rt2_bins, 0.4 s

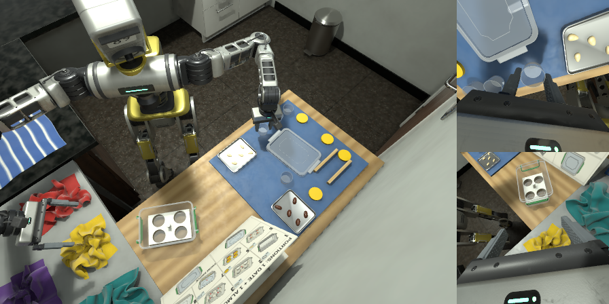R 510 -226 199, -1 71 -71, 100 2 0, 110. L 186 455 76, 0 0 -100, 1 -100 0, 46. Base. Camera 725 230 960, -45 6 -89, 15 99 -1

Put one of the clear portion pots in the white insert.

0 128 128 128 128 128 128 0 182 114 154 128 128 128 156 128 128 128
